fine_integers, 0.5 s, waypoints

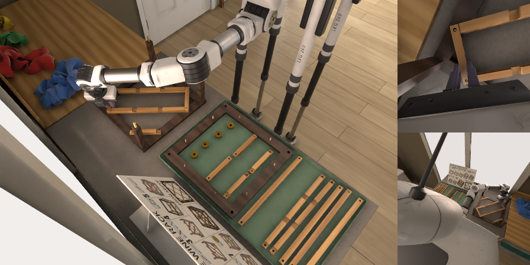R 799 -276 31, -18 -18 -97, -71 70 0, 15. Base. Camera 1024 527 934, -35 -41 -84, -72 70 -4
79868,-27565,3114,11152,-26758,1471,1506,0,0,0

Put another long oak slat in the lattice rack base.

79772,-26971,5755,11052,-26786,1444,2706,-34,31,-1
